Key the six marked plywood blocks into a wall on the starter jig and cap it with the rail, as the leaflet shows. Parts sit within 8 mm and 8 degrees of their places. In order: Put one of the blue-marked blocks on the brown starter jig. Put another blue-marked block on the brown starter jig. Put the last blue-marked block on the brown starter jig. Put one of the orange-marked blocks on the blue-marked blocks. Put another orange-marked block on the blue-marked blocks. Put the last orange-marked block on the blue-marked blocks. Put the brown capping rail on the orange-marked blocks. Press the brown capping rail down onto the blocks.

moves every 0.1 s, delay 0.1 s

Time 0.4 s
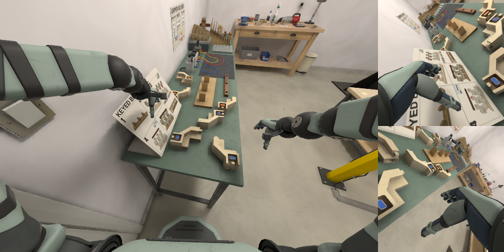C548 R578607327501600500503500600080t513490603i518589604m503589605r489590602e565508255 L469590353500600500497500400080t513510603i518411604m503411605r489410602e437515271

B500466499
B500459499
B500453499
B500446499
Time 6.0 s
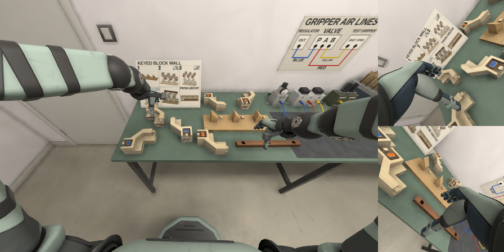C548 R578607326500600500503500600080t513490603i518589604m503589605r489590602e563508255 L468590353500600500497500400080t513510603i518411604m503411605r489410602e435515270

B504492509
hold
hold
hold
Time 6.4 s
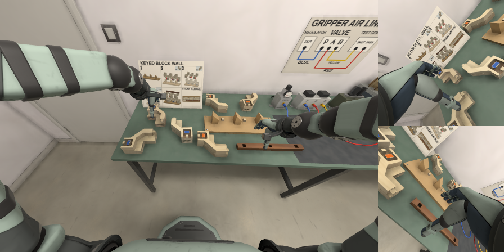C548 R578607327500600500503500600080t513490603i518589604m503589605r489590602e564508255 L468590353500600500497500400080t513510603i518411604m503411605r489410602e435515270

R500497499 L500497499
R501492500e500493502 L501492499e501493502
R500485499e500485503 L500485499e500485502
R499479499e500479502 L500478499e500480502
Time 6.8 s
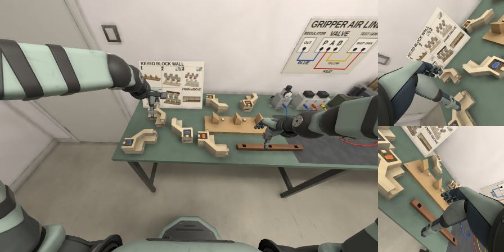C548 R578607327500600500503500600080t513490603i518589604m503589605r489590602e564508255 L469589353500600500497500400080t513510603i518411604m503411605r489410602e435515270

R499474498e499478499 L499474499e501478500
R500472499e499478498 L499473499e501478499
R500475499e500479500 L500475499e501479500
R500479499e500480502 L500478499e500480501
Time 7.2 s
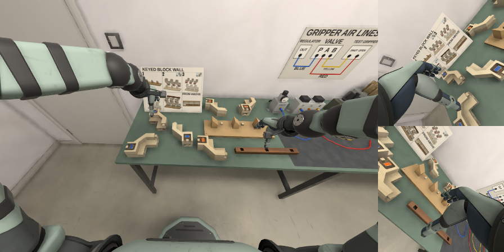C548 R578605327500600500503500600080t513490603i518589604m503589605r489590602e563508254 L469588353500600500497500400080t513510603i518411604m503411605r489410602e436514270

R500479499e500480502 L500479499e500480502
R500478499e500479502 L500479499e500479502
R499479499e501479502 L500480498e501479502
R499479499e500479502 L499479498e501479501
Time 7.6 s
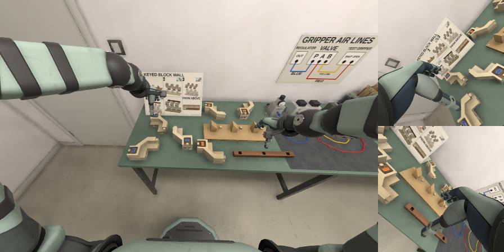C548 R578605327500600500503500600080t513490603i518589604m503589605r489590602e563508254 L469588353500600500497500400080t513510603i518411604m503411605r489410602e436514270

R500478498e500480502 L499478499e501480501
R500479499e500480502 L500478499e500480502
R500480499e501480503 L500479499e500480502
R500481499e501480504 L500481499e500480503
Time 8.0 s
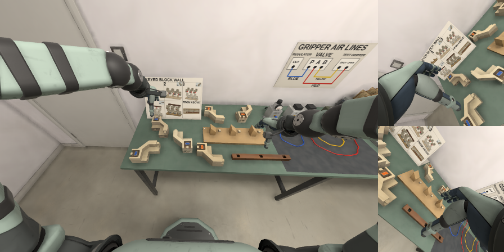C548 R578605327500600500503500600080t513490603i518589604m503589605r489590602e563508254 L469588353500600500497500400080t513510603i518411604m503411605r489410602e436514270

R500485499e502481506 L500486499e500481504
R500491499 L500492498
hold
hold
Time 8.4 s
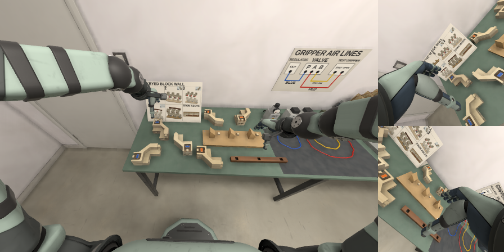C548 R578607327500600500503500600080t513490603i518589604m503589605r489590602e564508255 L469590353500600500497500400080t513510603i518411604m503411605r489410602e435515271

hold
hold
hold
B504503501
B513511501
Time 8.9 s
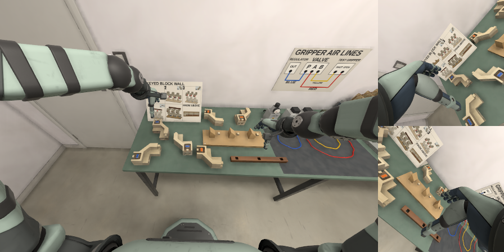C548 R578607327500600500503500600080t513490603i518589604m503589605r489590602e563508255 L469589353500600500497500400080t513510603i518411604m503411605r489410602e435515271

L498500501 B525522500
B535530500
B540534500
B538534500
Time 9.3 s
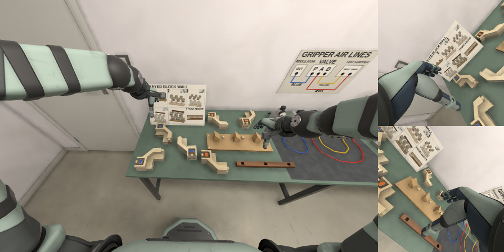C548 R577607327500600500503500600080t513490603i518589604m503589605r489590602e563508256 L468590354500600500497500400080t513510603i518411604m503411605r489410602e435515271

B531528500
B521519500
hold
hold
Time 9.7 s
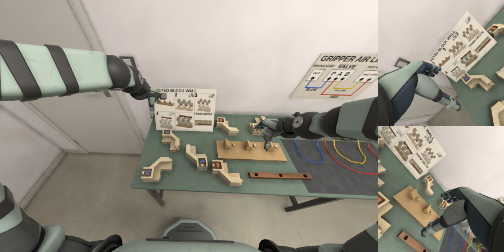C549 R579606325501600499503501600080t513490603i518589604m503589605r489590602e566508252 L469590352501600500497500400080t513510603i518411604m503411605r489410602e437514267

hold
hold
hold
hold
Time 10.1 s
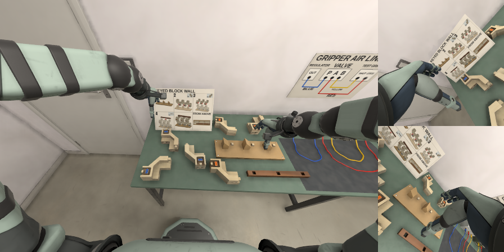C548 R578607327500600500503500600080t513490603i518589604m503589605r489590602e563508256 L468589353500600500497500400080t513510603i518411604m503411605r489410602e435515271

hold
hold
hold
R501499497
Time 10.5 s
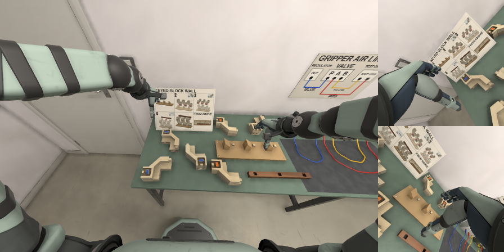C548 R578606327500600500503500600080t513490603i518589604m503589605r489590602e564508255 L469589353500600500497500400080t513510603i518411604m503411605r489410602e436514270

hold
R497501502500498500500t500503501i500497501m500496500r500496500
R493502502499495501500t500507501i500493501m500493500r500493500
R488504503499492501500t500510501i500490501m500490500r500490500
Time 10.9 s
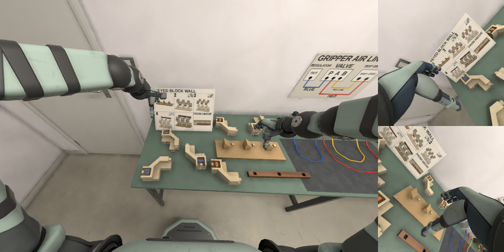C548 R577607327499600499500501600080t513493604i518586605m503586605r490586602e565508255 L469590353500600500497500400080t513510603i518411604m503411605r489410602e436515270

R484506504499489501500t500511500i500489500m500489500r500490500
R480508505499486502500t500504500i500498500m500499500r500494500
R477510507498483503500t500513501i500494501m500496500r500494500
R476511508498482502500t500502500i500499500m500498500r500499500
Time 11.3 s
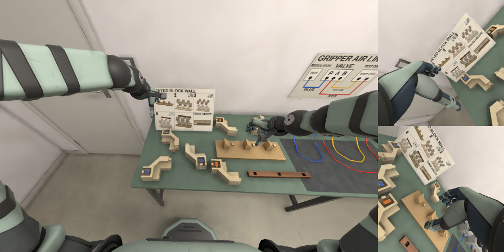C548 R569611330497600497480503598062t513503605i518577606m503579605r490576602e568511261 L469589353500600500497500400080t513510603i518411604m503411605r489410602e436515271

R475510509498482502500t500502500i500497500m500495500r500497500
R475510509498483502500i500499499m500496500
R474511508498483503500t500508500i500497500
R475512507498483503500t501525496i500488499m500493499
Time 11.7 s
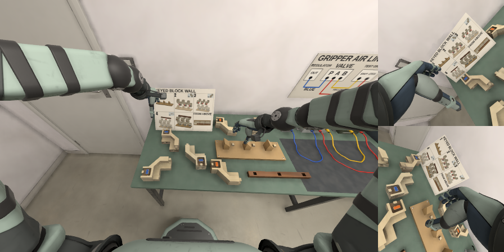C548 R558616334496600492456505590054t513507605i518573605m503573605r490574602e570515269 L469590353500600500497500400080t513510603i518411604m503411605r489410602e436515270

R475511507498482502500t500501500i500499500m500499500
R475511508498482502500t500492500i500503500m500501500
R475511509498483503500i500506500
R475511509498483503500
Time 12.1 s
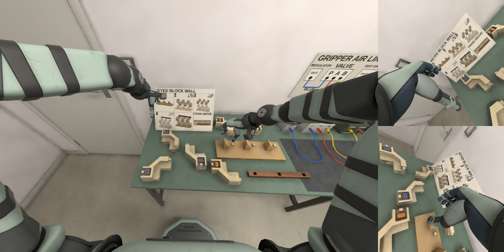C548 R548621338495599488434506575051t513509605i518572606m503572605r490574602e570522278 L469589353500600500497500400080t513510603i518411604m503411605r489410602e435515270

R475511509498482502500
R476510509498482502500
R476510508498483503500t500499500
R475511507498483503500
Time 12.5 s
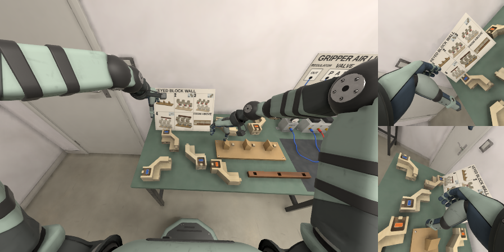C548 R537625342495598483417505555054t513506605i518573605m503573605r490574602e568530288 L469589353500600500497500400080t513510603i518411604m503411605r489410602e436514270

R474511506498483502500
R474512507498482502500
R473512508498482502500
R473514508498483503500
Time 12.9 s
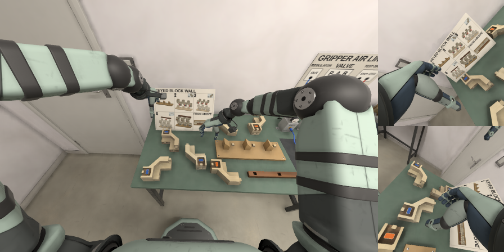C548 R526631345497598479405504531054t513506605i518573605m503573605r490574602e565542296 L469589353500600500497500400080t513510603i518411604m503411605r489410602e436514270

R472517509498483503500
R472521509498483502500
R470524509498483502500
R472529507499487502500
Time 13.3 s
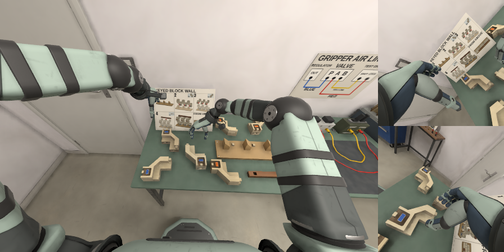C548 R514639350500597475400501506054t513506605i518573605m503573605r490574602e560562304 L469589353500600500497500400080t513510603i518411604m503411605r489410602e435514270

R478535505499493501500
R483535503500497501500
R487531502
R490524501
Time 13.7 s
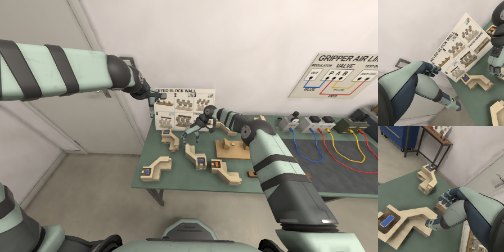C548 R506654352500596474400500499055t513506605i518573605m503573605r490574602e554582306 L469589353500600500497500400080t513510603i518411604m503411605r489410602e436514270

R493516499
R496508499
hold
hold
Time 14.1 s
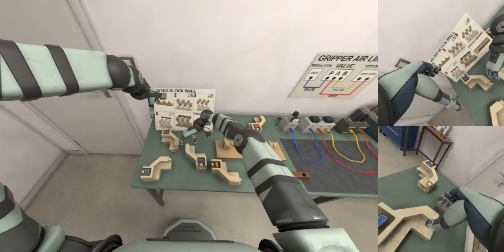C548 R504659353500597474400500499055t513506605i518573605m503573605r490574602e552588305 L469589353500600500497500400080t513510603i518411604m503411605r489410602e436514270

hold
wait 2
R501499497
R501498496
hold
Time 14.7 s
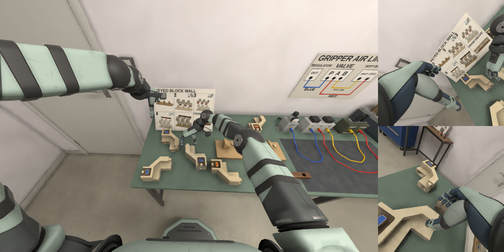C548 R504659352500597474400500499055t513506605i518573605m503573605r490574602e552587306 L469589353500600500497500400080t513510603i518411604m503411605r489410602e436514270

hold
R501499497
hold
hold
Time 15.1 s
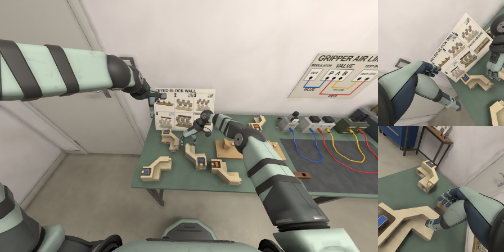C548 R504658352500597474400500499055t513506605i518573605m503573605r490574602e552587306 L469589353500600500497500400080t513510603i518411604m503411605r489410602e436514270

R500500498
R500503498
R499506498
R498509498
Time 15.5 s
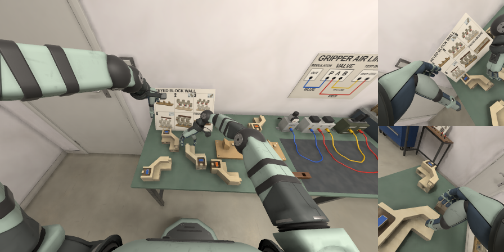C548 R504659352500597474400500499055t513506605i518573605m503573605r490574602e552589305 L469589353500600500497500400080t513510603i518411604m503411605r489410602e436514270

R498511497
R498512496
R499512495
R499513494
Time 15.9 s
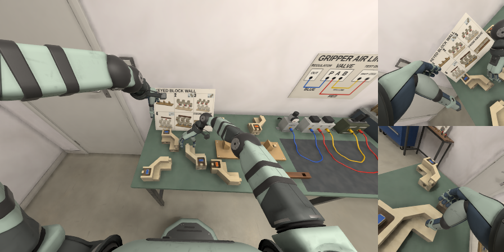C548 R503665352500597474400500499055t513506605i518573605m503573605r490574602e550594304 L469589353500600500497500400080t513510603i518411604m503411605r489410602e436514270

R499513494
R500513495
R501511495
R501509495
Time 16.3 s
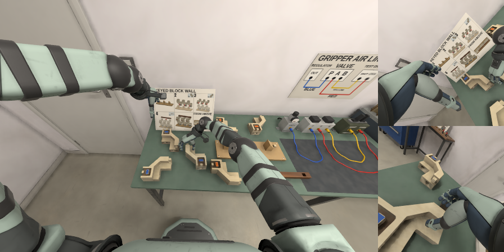C548 R503671351500597474400500499055t513506605i518573605m503573605r490574602e549599303 L469589353500600500497500400080t513510603i518411604m503411605r489410602e436514270

R501506496
R501503497
R501500497
hold
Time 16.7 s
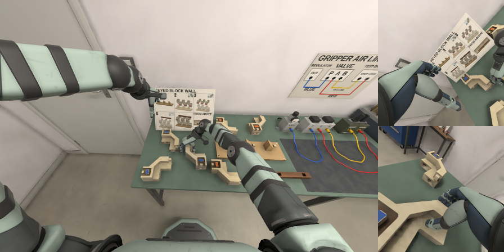C548 R503673350500597474400500499055t513506605i518573605m503573605r490574602e549601303 L469589353500600500497500400080t513510603i518411604m503411605r489410602e436514270

hold
hold
Rt500502500i500496500m500497500r500497500
Rt500504500i500495500m500495500r500495500
Ri500495500m500495500r500495500
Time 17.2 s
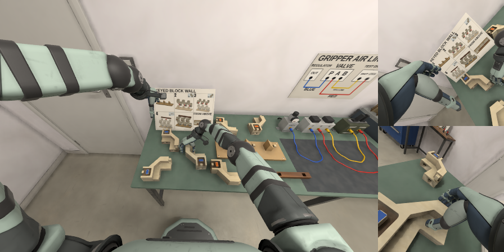C548 R503673350500597474400500499052t513506605i518571605m503571605r490572602e549600303 L469589353500600500497500400080t513510603i518411604m503411605r489410602e436514270

Rt500504500i500495500m500495500r500495500
Rt500504500i500495500m500495500r500495500
Rt500504500i500495500m500495500r500495500
Rt500504500i500495500m500495500r500495500
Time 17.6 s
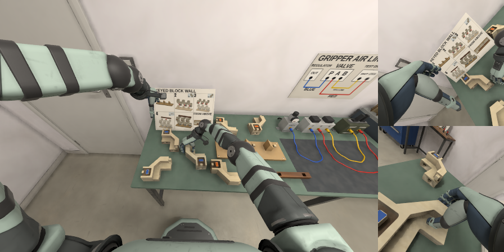C548 R503673350500597474400500499041t513511605i518565605m503565605r490566602e549600303 L469589353500600500497500400080t513510603i518411604m503411605r489410602e436514270

Rt500504500i500495500m500495500r500495500
Rt500504500i500495500m500495500r500495500
Rt500505500i500495500m500495500r500495500
Rt500505500i500495500m500495500r500495500
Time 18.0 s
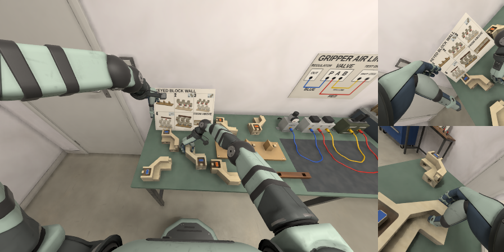C548 R503673350500597474400500499031t513516605i518559605m503559605r490560602e549600303 L469589353500600500497500400080t513510603i518411604m503411605r489410602e436514270

Rt500505500i500499500m500501500r500495500
Rt500505500i500501500m500502500r500495500
Rt500508498i500495499m500497499r500498499
Rt502524492i500485495m500491497r500495499
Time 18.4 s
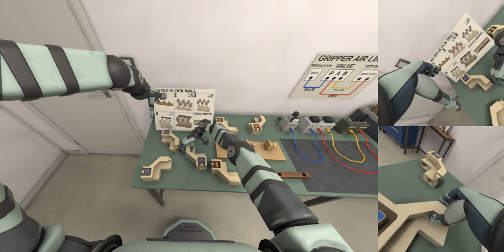C548 R503673350500597474400500499025t513520605i518557605m503558605r489556603e549600303 L469589353500600500497500400080t513510603i518411604m503411605r489410602e436514270

Rt504536483i499478491m500487495r500493498
Rt505539480i499477490r501493498
Ri499477491m501488496r501492498
hold
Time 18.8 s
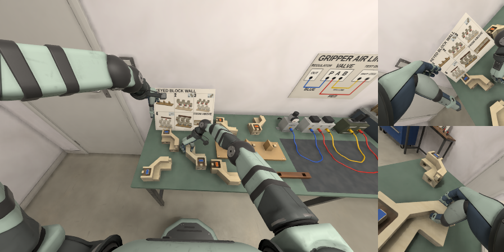C548 R503673350500597474400500499021t513522604i518555605m503556605r490555602e549600303 L469589353500600500497500400080t513510603i518411604m503411605r489410602e436514270

hold
Ri500476490
hold
hold
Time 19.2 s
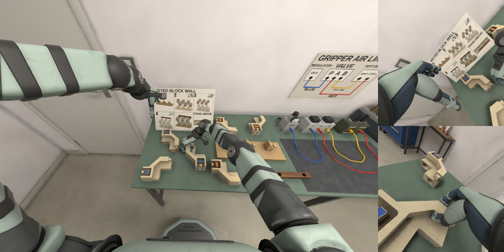C548 R503673350500597474400500499021t514522604i513555605m503555605r490553602e549600303 L469589353500600500497500400080t513510603i518411604m503411605r489410602e436514270

R501496498
R500493498
R500488498t501538480i504475490
R499484498
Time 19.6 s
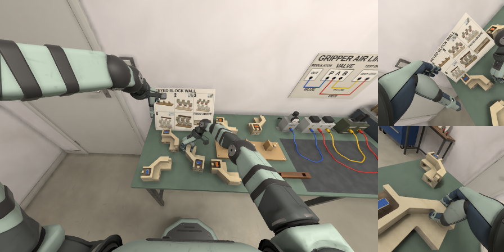C548 R503671350500597474400500499020t516522604i514556605m503554605r490552602e550598303 L469589353500600500497500400080t513510603i518411604m503411605r489410602e436514270

R500482498
R500481499
R501480498t501539480i499477490
R501480497
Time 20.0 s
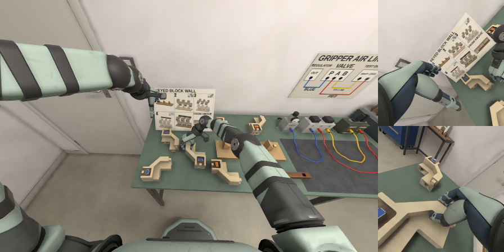C548 R502664350500597474400499499021t514521605i519554605m504554605r490554602e551590305 L469589353500600500497500400080t513510603i518411604m503411605r489410602e436514270

R501481496499500499500
R500482495t504540480i494481492
R500482494
R500483494t508541480r500492497
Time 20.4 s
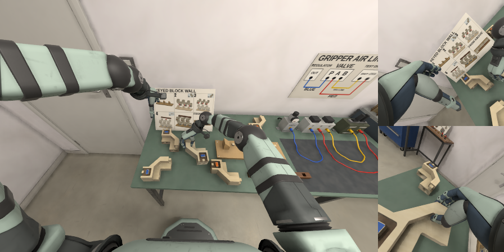C548 R502657349500596474400500499021t509520604i517554605m504554605r490555603e552581306 L469589353500600500497500400080t513510603i518411604m503411605r489410602e436514270

R501485494i500479491
R501487495
R501490496t508541479r500495498
R500493497i491485493r501494498
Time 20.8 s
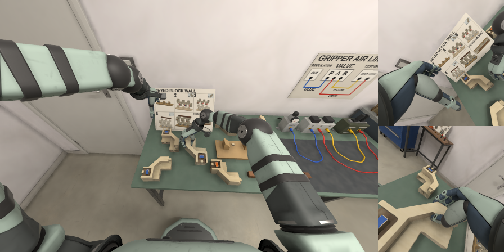C548 R502653348500596474400500499019t510521604i527549604m504555605r489555602e553575306 L469589353500600500497500400080t513510603i518411604m503411605r489410602e436514270

hold
R500497498t510540479i491484492m500488495
Rt511539480i496480491
hold
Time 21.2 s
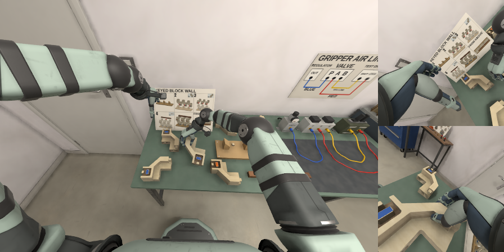C548 R502652348500596474400500499020t513522604i515554605m503555605r490551601e553575306 L469589353500600500497500400080t513510603i518411604m503411605r489410602e436514270

R501498498501500499500t506538480i502478491r500498500
R502495499503500499500
R503492501505500500500t501537481i503477490
R504491502508500500500
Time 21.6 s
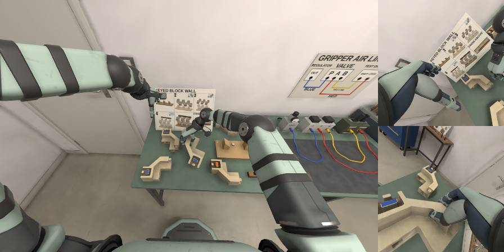C548 R503651348500597478400500499019t517523604i515555605m503555604r490550601e552571306 L469589353500600500497500400080t513510603i518411604m503411605r489410602e436514270

R505489503511500499500
R507487504513500499500t500536481i504476490m501488495r500499500
R508487505514500500500
R508487505515500500500
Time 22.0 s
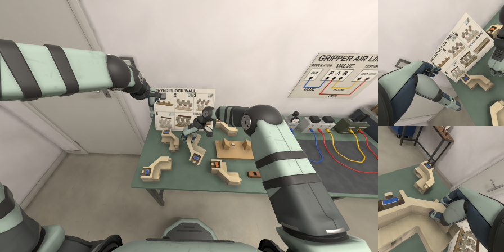C548 R506647351501600496400501500019t517523604i514554605m502555604r490550601e550560303 L469589353500600500497500400080t513510603i518411604m503411605r489410602e436514270

R508486506515500499500t499536481
R508486506515501499500
R507488507515501499500t498536481
R507489506515500500500
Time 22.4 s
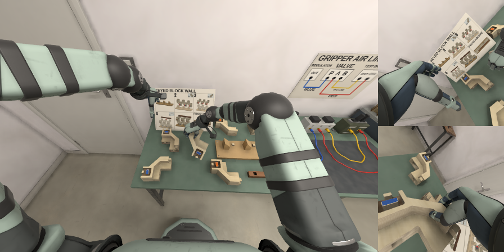C548 R509642355502598518400501501019t516523604i514554605m502555604r490550601e547550300 L469589353500600500497500400080t513510603i518411604m503411605r489410602e436514270

R507489506515500499500
R507490507515500499500t498536481i502476489m502487495r500498500
R508491507515500499500
R508492507515501500500
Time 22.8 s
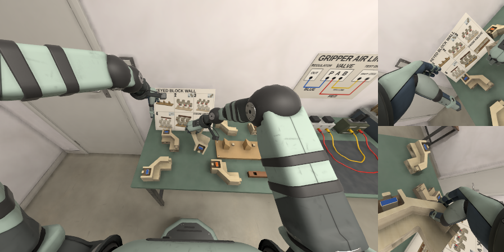C548 R512638360502592539400502501018t515523604i519553605m503556605r489551602e545544297 L469589353500600500497500400080t513510603i518411604m503411605r489410602e436514270

R507493507516501500500t498536481i497480491r500496499e504495498
R507495506516500499500
R507494506515500499500
R507495506515500499500t500535482i503478490r501495499
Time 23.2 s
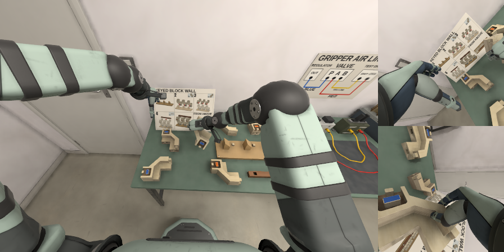C548 R514636364503581559400502502017t513524604i513553604m504555605r489550602e546542296 L469589353500600500497500400080t513510603i518411604m503411605r489410602e436514270

R507496506515500500500
R507497506515501500500
R508496508515501499500i498483493r501497499
R508496507516500499500
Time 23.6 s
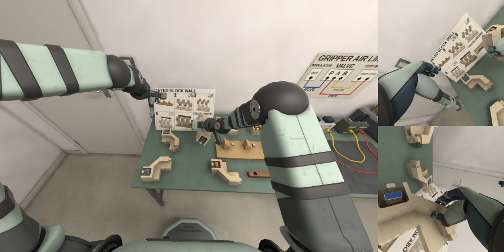C548 R517634368504566575400502504016t512524604i521550604m505555605r489551603e547543296 L469589353500600500497500400080t513510603i518411604m503411605r489410602e436514270

R507496507516500500500
R506496507515501500500t501535482i497484493r500495498
R507496507515501499500
R506496507516500499500
